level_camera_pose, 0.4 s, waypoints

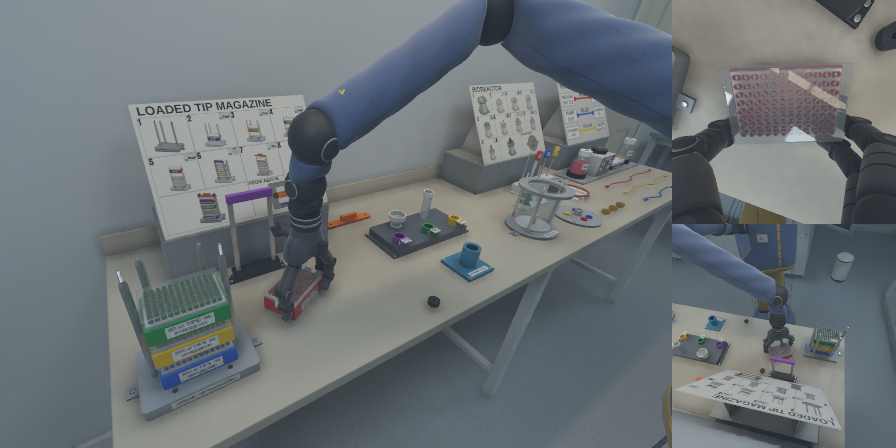R -45 509 559, 0 100 0, 54 0 84, 108, tips 0 -67 177, 15 72 177, -15 55 179. Base. Camera 542, 2 50 86, 100 -4 0
R489627390500600500554500584108t500500500i500500500m500500500 B500500500

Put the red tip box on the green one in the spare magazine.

R490621385500600500556500583087t500524499i500469501m500490499
